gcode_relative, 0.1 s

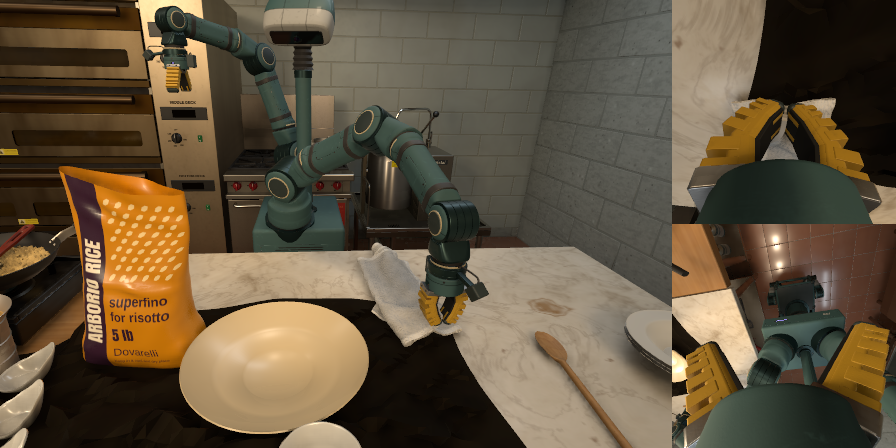R 390 48 448, 0 0 -100, 0 -100 0, 87. L -249 719 69, 0 0 -100, 99 10 0, 3. Camera 5 1302 490, -8 -93 -36, -100 8 2

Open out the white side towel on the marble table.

T2 G91 G1 X-12.4 Y-2.2 Z16.9 A0.5 B0.1 C1.0 S5.0
